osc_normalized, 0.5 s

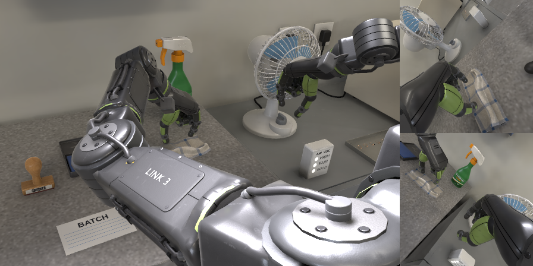R 511 -141 151, 15 4 -99, 96 24 15, 16, tips 15 25 125, 15 69 125, 6 43 74, -10 41 66, -22 39 60. L 639 63 52, 17 1 -99, -7 100 -1, 32, tips 15 -14 125, 15 -79 126, 6 -44 74, -10 -40 66, -21 -39 60. Camera -58 380 531, 75 -40 -52, -45 -89 4

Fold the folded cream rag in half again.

[0.000, 0.000, 0.000, 0.000, 0.000, 0.000, 0.66, 0.000, 0.000, 0.000, 0.000, 0.000, 0.000, 0.000, 0.000, 0.000, 0.000, 0.000, 0.000, 0.000, 0.000, 0.000, -0.012, 0.032, -0.172, 0.011, -0.007, 0.083, 0.34, 0.000, 0.000, 0.000, 0.000, 0.000, 0.000, 0.000, 0.000, 0.000, 0.000, 0.000, 0.000, 0.000, 0.000, 0.000]
